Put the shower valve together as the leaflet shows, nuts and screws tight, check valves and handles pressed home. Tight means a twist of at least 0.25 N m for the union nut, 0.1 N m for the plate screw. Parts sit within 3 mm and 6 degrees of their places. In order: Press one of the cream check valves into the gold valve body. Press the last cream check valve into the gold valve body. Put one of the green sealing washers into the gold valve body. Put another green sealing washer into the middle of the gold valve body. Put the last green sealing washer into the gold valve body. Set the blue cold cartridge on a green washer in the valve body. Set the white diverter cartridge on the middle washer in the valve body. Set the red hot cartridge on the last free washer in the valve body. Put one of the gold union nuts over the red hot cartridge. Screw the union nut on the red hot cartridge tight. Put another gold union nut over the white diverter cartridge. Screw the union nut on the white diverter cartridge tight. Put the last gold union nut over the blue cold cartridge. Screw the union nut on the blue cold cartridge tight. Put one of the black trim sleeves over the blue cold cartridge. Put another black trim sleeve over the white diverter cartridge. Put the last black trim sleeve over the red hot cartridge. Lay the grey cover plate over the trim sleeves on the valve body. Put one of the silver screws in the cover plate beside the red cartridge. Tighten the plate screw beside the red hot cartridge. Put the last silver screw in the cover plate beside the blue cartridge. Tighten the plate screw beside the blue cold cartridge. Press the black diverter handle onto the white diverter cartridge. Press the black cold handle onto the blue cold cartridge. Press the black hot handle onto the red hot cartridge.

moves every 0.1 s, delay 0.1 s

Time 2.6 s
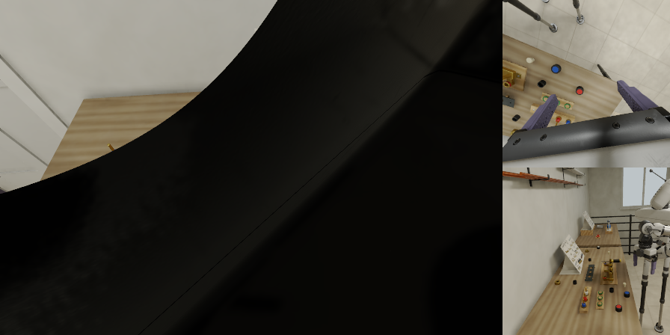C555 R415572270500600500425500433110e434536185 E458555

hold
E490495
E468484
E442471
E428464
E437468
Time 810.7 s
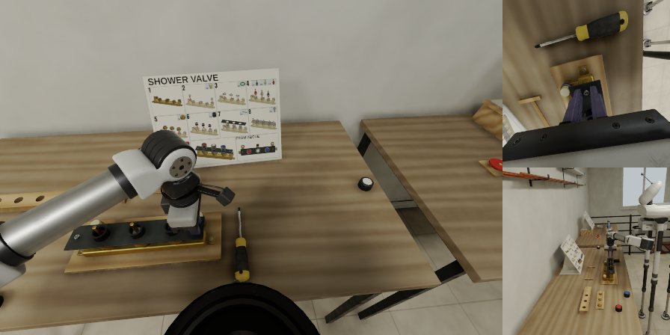C547 R468618313499600500513500401016e409562244 E494547

R500500500501467500500
R500500500501467500500
R500500500500467499500
R500500500500467499500
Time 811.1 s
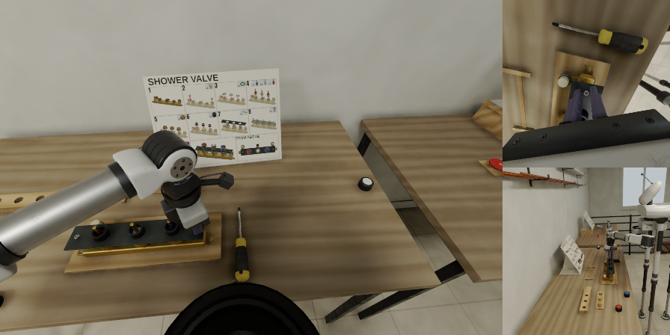C547 R468618313499600501556501417016e410557243 E494547

R500500500500467500500
R500500499500467500500
R500500500500472500500
R500500500500483500500
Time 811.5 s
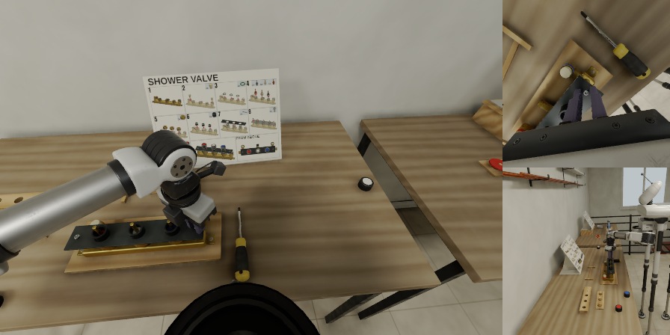C547 R468618313500600500587501451016e412552243 E494547

hold
hold
hold
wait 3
R500500500500500500484
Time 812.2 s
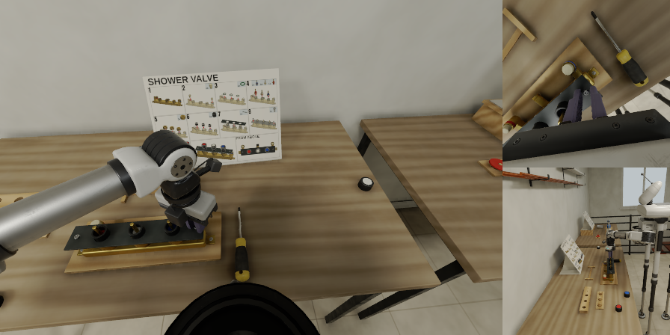C547 R468618313499600500591501459016e412551242 E494547

hold
hold
hold
hold
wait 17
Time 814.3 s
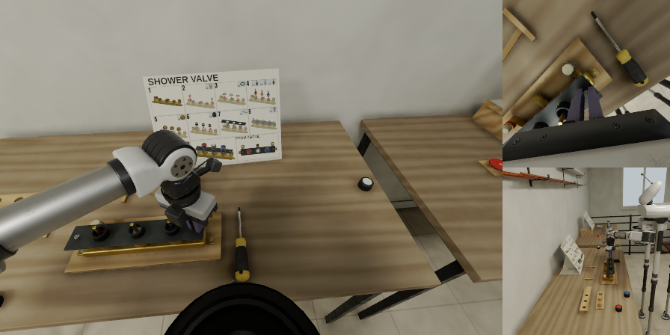C547 R468618313499600500591501459009e412551242 E494547

hold
R500500500500503500500
R500500500500509500500
R500500500500514500500
R500500500500516500500
R500500500500517500500
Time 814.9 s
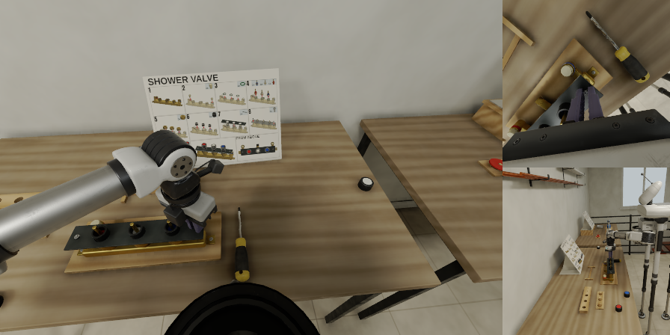C547 R468618313499600500587501450009e412552242 E494547

R500500500500517500500
R500500500500515500500
R500500500500511500500
R500500500500508500500
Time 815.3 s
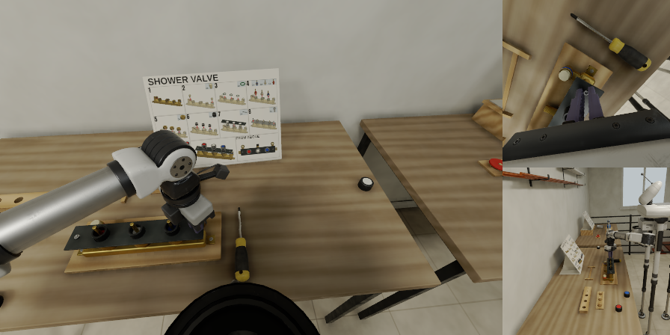C547 R468618313500600501574501432009e411554243 E494547

R500500500500507500500
R500500500500506500500
R500500500500506500500
R500500500500506500500
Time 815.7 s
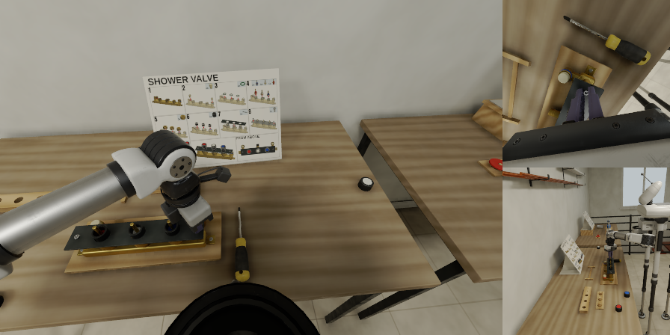C547 R468618313500600501567501426009e411555243 E494547

R500500500500506500500
R500500500500506500500
R500500500500499500500
hold
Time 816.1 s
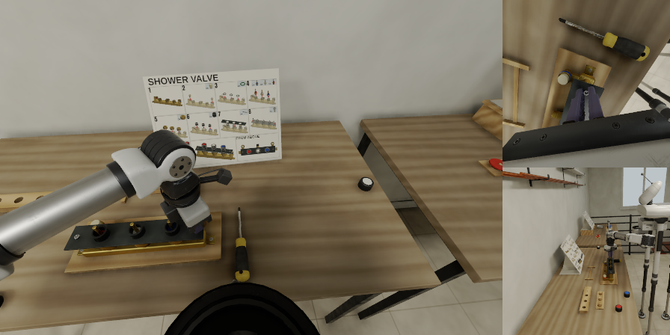C547 R468618313500600501561500421009e411556243 E494547

hold
hold
hold
R500500500500500500514
R500500500500500500507
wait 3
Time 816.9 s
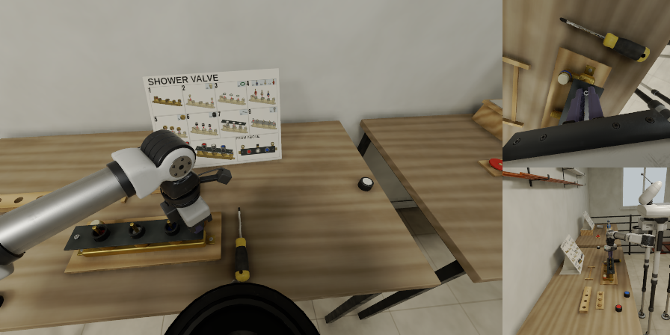C547 R468618313500600500563500422009e411556243 E494547

hold
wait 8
R500500500500496500500
R500500500500484500500
R500500500500474500500
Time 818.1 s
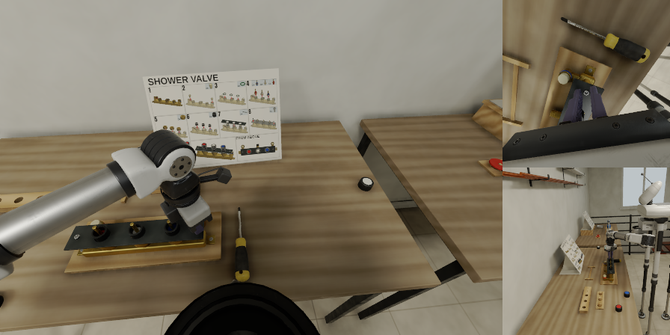C547 R468618313500600501564500423016e411556243 E494547

R500500500500469500500
R500500500500468500500
R500500500500468500500
R500500500500469500500
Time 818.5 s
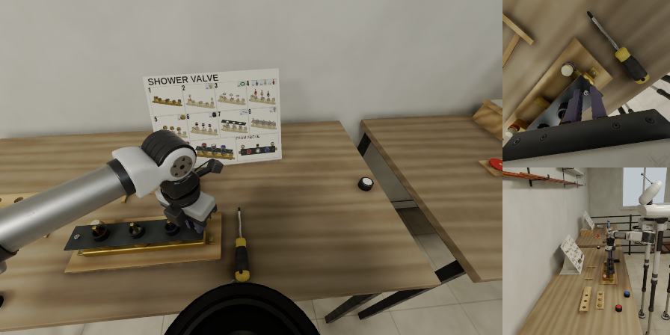C547 R468618313500600500591500459016e412551242 E494547

R500500500500500500500
hold
hold
hold
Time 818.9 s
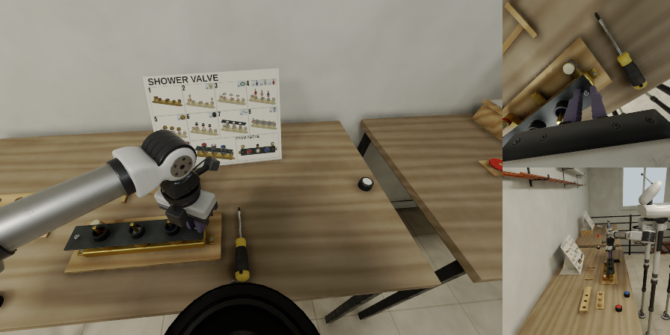C547 R468618313500600500594500465016e413550242 E494547

hold
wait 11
Re497509501
Re493525504
Re490539507
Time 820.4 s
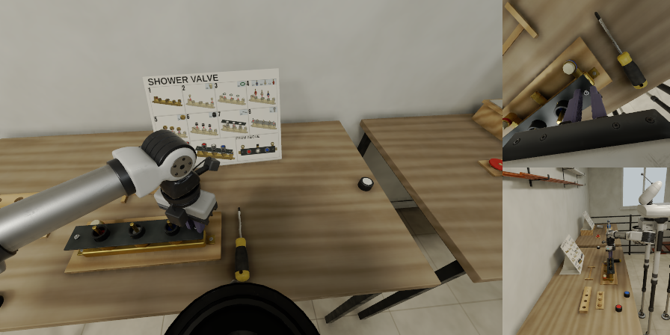C547 R468618313500600500593500464016e412551242 E494547

Re490544509
Re493544510
Re495545511
Re497545512
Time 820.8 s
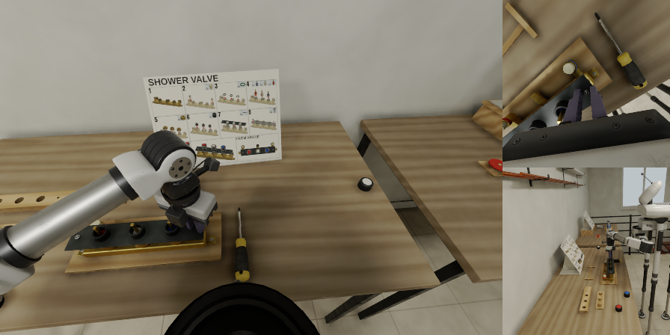C547 R468618313500600501593500464016e409568245 E494547

Re500543514
Re502543515
Re503535513
hold
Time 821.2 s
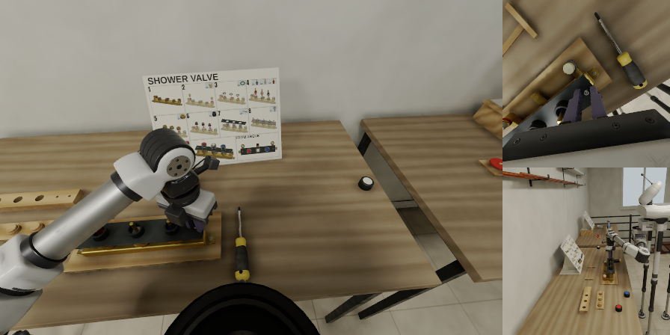C546 R468617314500600500593500463016e408584252 E494547

hold
hold
R500500500500498500500
R500500500500490500500
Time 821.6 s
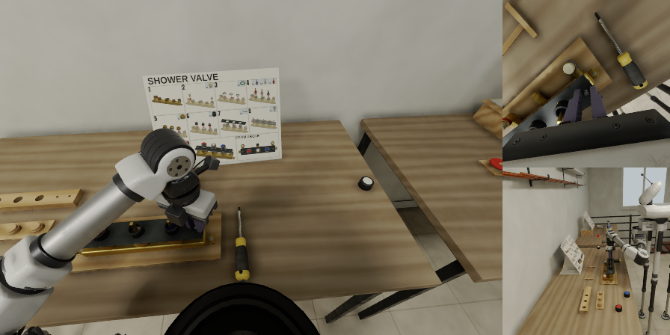C546 R468617314500600500593500464016e408589254 E494547

R500500500500482500500
R500500500500478500500
R500500500500478500500
R500500500500478500500
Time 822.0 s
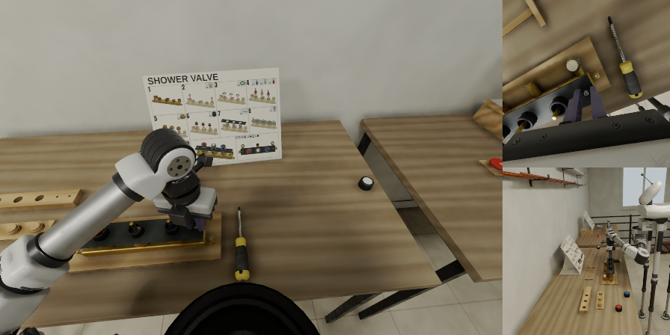C546 R468617314500600500599500483016e408587253 E494547

R500500500500480500500
R500500500500488500500
hold
hold
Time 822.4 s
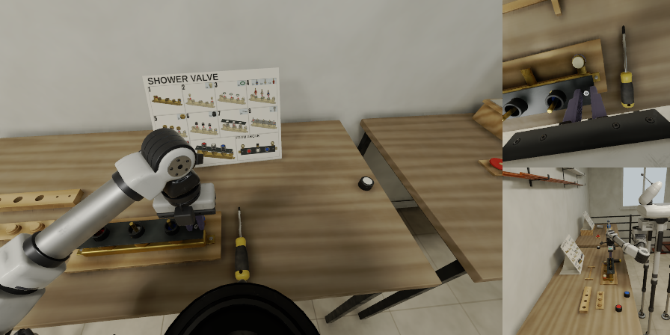C546 R468617314500600500600500509016e408585252 E494547

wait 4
R500500499500500500484
hold
R500500500
hold
hold
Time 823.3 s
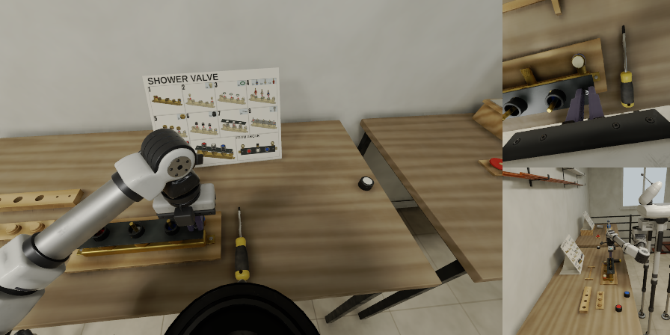C546 R468617314500600500600500509009e408585252 E494547

hold
hold
hold
R500500500
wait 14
R500500500500502500500
R500500500500506500500
R500500500500510500500
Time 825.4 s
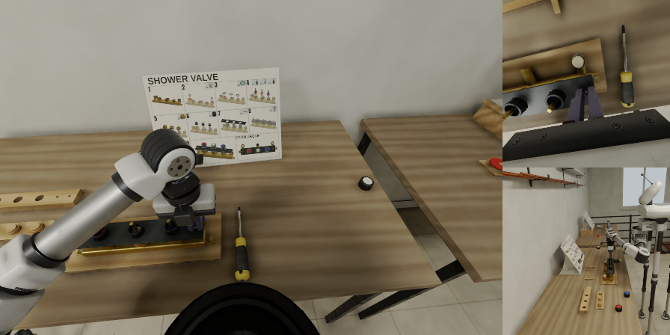C546 R468617314500600500600500508009e408585252 E494547

R500500500500511500500
R500500500500508500500
R500500500500505500500
R500500500500504500500
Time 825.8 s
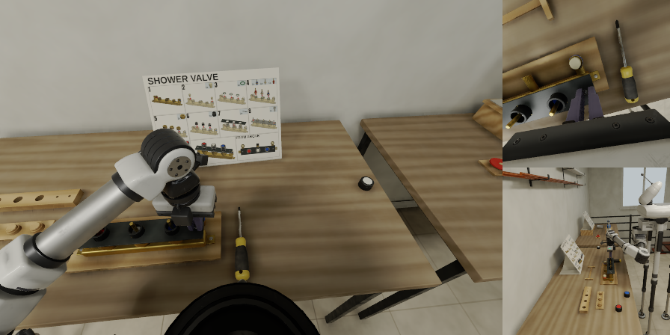C546 R468617314500600500600500496009e408586252 E494547

R500500500500505500500
R500500500500505500500
R500500500500504500500
R500500500500504500500
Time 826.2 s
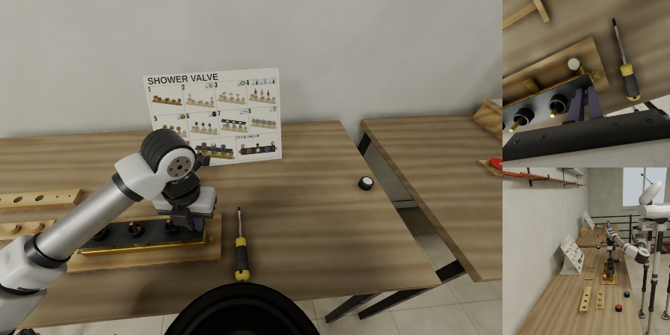C546 R468617314500600500599500490009e408586253 E494547

R500500500500504500500
R500500500500505500500
R500500500500508500500
R500500500500510500500
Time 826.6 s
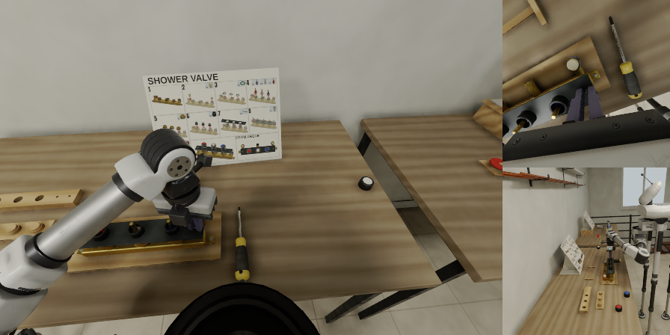C546 R468617314500600500599501484009e408586253 E494547

R500500500500511500500
R500500500500512500500
R500500500500512500500
R500500500500512500500
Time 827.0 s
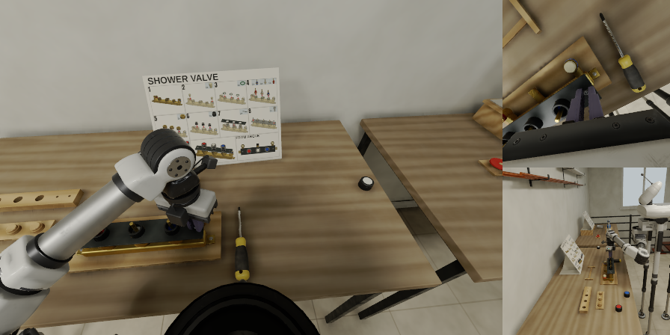C546 R468617314500600500595501468010e408587253 E494547

R500500500500512500500
R500500500500512500500
R500500500500512500500
R500500500500512500500
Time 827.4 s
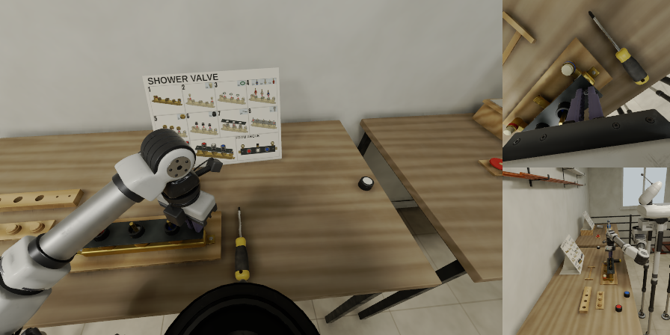C546 R468617314500600501588501453009e408588253 E494547

R500500500500512500500
R500500500500511500500
R500500500500511500500
R500500500500512500500
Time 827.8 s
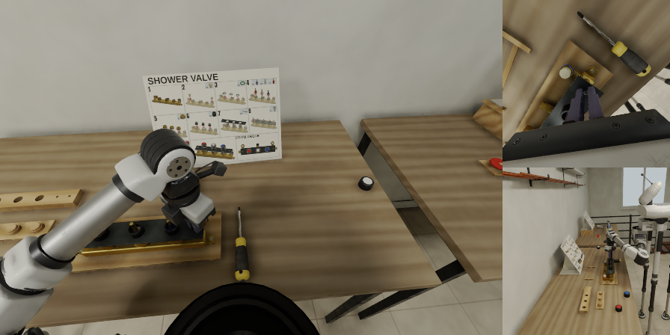C546 R468617314500600501580501440009e408589253 E494547

R500500500500512500500
R500500500500512500500
R500500500500512500500
R500500500500511500500
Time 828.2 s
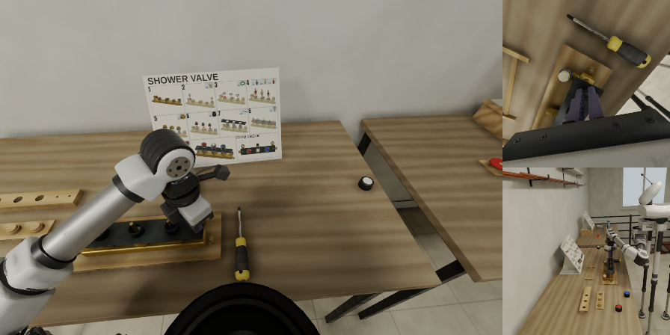C546 R468617314500600501569501428009e408590254 E494547

hold
hold
R500500500500501500500
R500500500500513500500
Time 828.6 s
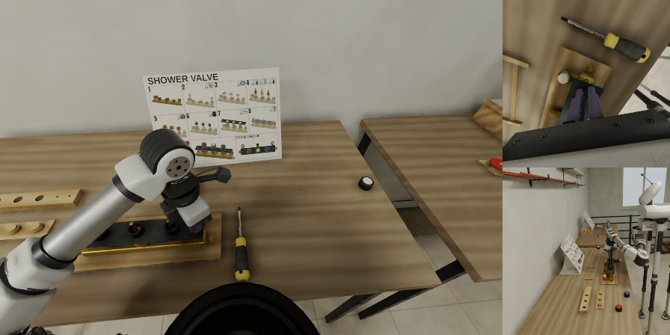C546 R468617314500600501564501423009e409591254 E494547

R500500500500529501500
R500500500500540501500
R500500500500542500500
R500500500499542500500
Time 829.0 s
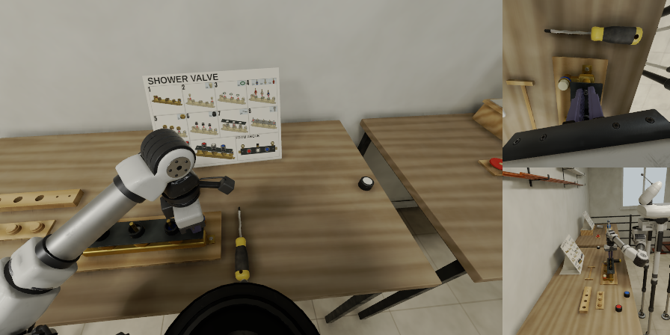C546 R468617314499600501528501404009e409592255 E494547

R500500500499543500500
R500500500500544501500
R500500500500543500500
R500500500500543500500
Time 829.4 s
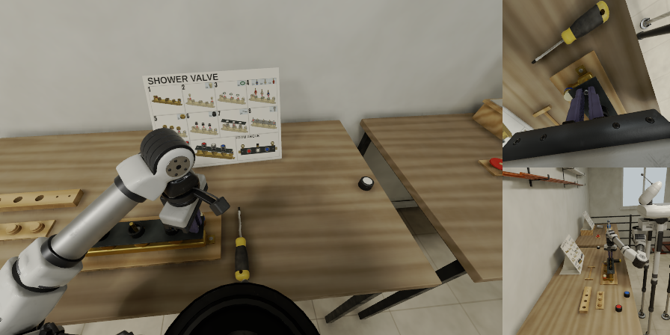C546 R468617314499600501470501405010e409595256 E494547

R500500500500543500500
R500501500500543501500
R500500500500543501500
R500500500500544500500
